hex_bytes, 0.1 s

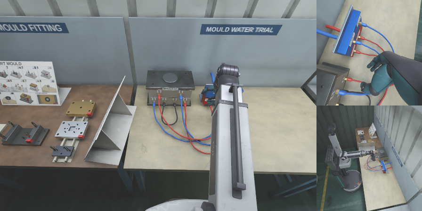R 270 608 610, -54 73 42, 74 65 -17, 45, tips 15 17 122, 21 79 123, 4 76 123, -12 76 120, -28 78 107. Base. Camera 823, 0 75 66, 100 0 0

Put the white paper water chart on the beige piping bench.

73E6EC8797CE7EB80B8CC7FB7AB81D80081F80780081780D800800800800800800800800800
